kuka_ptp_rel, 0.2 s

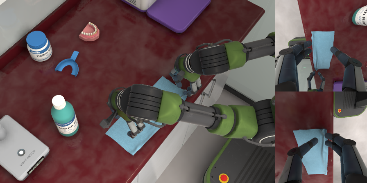R joints -57 21 74 -35 -74 -118, 434 208 56, 0 0 -100, -100 3 0, 17, tips 0 -16 145, 12 18 146, -12 17 146. L joints 38 7 108 28 -86 139, 478 464 150, 0 0 -100, 99 -15 1, 50, tips 0 34 145, 12 -33 146, -12 -33 147. Torso joints 766. Camera 188 794 1104, 30 -40 -87, -79 -61 1

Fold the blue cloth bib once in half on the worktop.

R: PTP_REL {A1 -0.02, A2 -0.01, A3 -2.13, A4 -0.41, A5 1.74, A6 1.31}
R: GRIP(19.2)
L: GRIP(50.4)
